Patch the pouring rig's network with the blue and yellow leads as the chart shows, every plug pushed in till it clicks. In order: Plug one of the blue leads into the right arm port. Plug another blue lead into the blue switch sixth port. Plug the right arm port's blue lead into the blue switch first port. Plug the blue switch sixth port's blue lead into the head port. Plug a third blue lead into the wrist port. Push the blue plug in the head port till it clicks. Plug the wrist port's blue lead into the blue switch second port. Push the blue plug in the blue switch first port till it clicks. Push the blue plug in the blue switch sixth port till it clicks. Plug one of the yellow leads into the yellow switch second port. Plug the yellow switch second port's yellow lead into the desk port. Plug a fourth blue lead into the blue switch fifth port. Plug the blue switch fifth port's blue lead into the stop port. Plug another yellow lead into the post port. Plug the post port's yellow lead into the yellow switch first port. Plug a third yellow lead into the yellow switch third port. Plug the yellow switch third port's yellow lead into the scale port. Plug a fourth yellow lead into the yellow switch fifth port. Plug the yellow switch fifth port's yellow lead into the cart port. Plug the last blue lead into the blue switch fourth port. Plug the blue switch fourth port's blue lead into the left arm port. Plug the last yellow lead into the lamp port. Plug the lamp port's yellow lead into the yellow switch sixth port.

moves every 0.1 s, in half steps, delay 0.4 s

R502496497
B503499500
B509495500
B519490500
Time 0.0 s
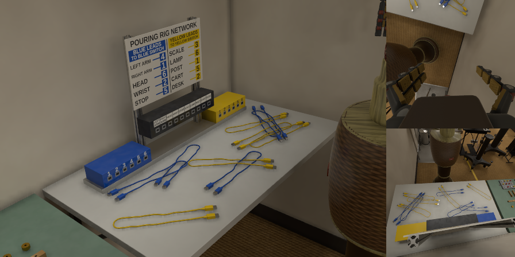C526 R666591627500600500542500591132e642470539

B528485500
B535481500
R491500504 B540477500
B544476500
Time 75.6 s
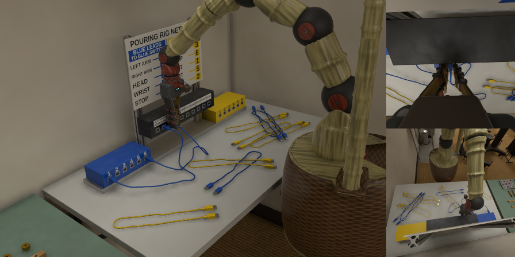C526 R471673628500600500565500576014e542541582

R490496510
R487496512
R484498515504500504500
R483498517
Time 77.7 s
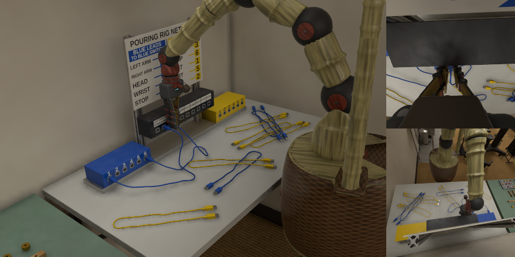C526 R471674629499600500565501576014e542541582

R509494495499500499514
R509496495499500499507
R507496496
hold
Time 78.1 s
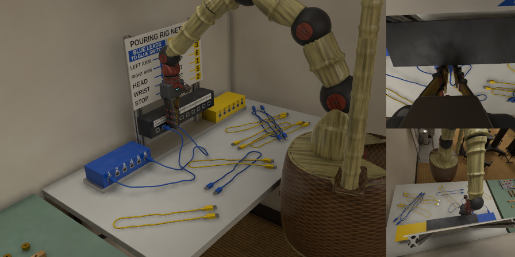C526 R471673628499600500565501576014e542540581

hold
hold
hold
hold
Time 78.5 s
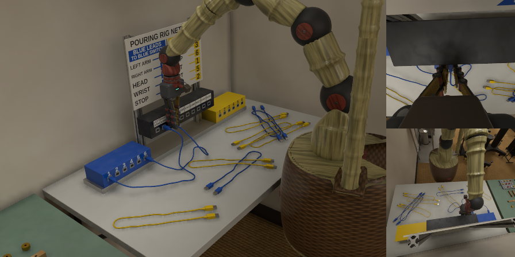C526 R471673628499600500565501576015e543540581

hold
hold
hold
hold
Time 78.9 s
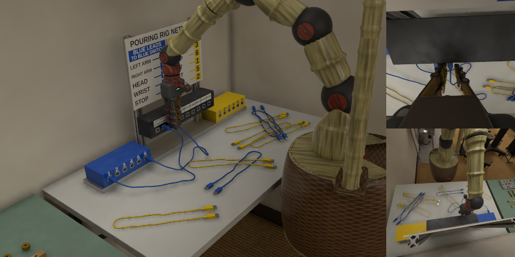C526 R472673628499600500565501576021e542540581

R504476496
R511456495500498500500
R535452499501486501500
R562468507500474500500
R572482515500466500500
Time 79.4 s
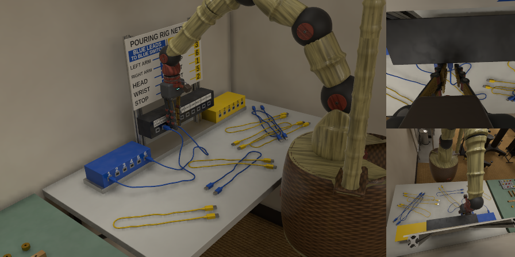C526 R472673628500600500565501576021e542540581

R567488522500464500500
R564494524501462499500
R564496524500462497500
R562494521499462499500
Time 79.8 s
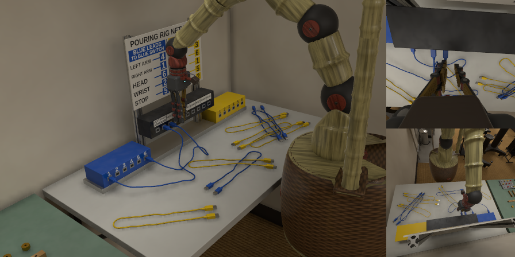C526 R480665628499600500555501583021e549534579

R563494520500462500500
R563496520501462499500
R565498519501460499500
R565498521500462500500
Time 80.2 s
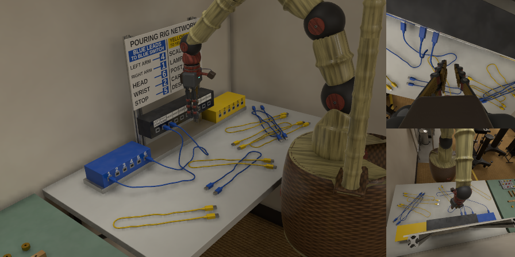C526 R493665633499600500531500595021e556530580

R565500521500462500500
R565502521499462499500
R565504521500462497500
R566508523500462497500
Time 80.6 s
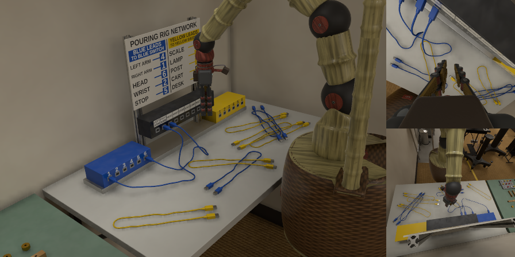C526 R505664638499600500504500600021e563528581

R566508523500462500500
R565510521500462500500
R565510521499462499500
R563512520500462497500
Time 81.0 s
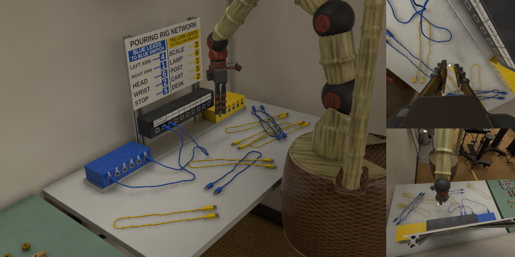C526 R518666642500600499477501597021e569526583

R563514520500462497500
R563516520499462499500
R563516520499462499500
R562516519500462497500
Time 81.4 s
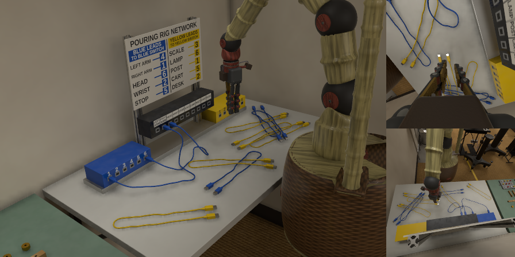C526 R531668648500600497452502588021e574526586

R562518516500462497500
R560520514500462497500
R560522514500462497500
R559522513500462497500
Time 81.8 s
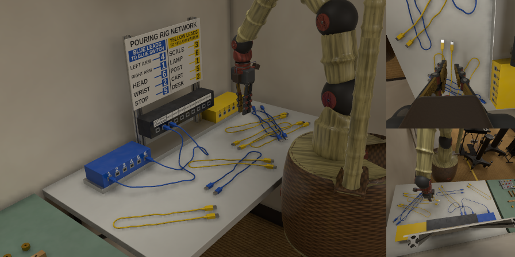C526 R544672652501600497430503571021e578528590

R559522510500462497500
R558522509500462497500
R555522508500462497500
R554526504500462497500
